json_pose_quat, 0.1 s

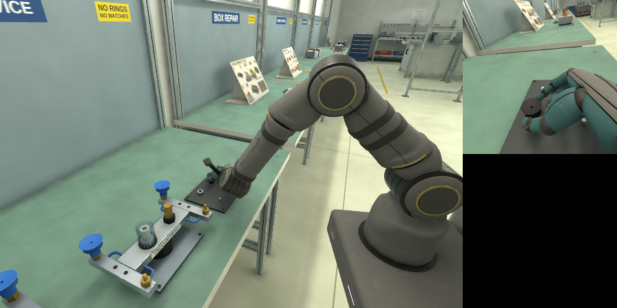R 522 -229 855, 72 -37 -59, -45 -89 0, 20, tips 12 17 104, 13 63 105, 5 37 63. Base. Camera 374 424 1301, 12 -87 -48, -99 -13 0
{"arm": {"position": [0.522, -0.229, 0.855], "rotation": [0.107, 0.867, -0.204, 0.442], "gripper": 0.020, "thumb": [0.012, 0.017, 0.104], "index": [0.013, 0.063, 0.105], "middle": [0.005, 0.037, 0.063]}, "base": [0.000, 0.000, 0.000]}

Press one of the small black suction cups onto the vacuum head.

{"arm": {"gripper": 0.015, "thumb": [0.012, 0.021, 0.104], "index": [0.013, 0.059, 0.105], "middle": [0.005, 0.037, 0.062]}}
